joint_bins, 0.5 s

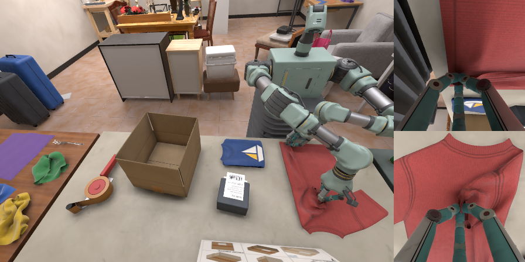R joints 101 -4 -119 59 -93 79 -27, 606 43 836, 13 0 -99, -46 -88 -6, 2, tips 0 -7 148, 9 7 148, -7 5 148. L joints 80 24 -89 135 -133 89 117, 317 -17 828, 0 -36 -93, 85 50 -19, 0, tips 0 5 148, 5 -3 148, -10 -7 148. Torso joints 269. Base. Camera 965 -385 1561, -69 -13 -71, -12 99 -7

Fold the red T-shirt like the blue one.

126 126 128 126 128 127 128 75 128 128 128 128 128 128 128 128 128 126 129 128 128 128 126 127 82 128 128 128 128 128 128 128 128 128 128 128 128 128
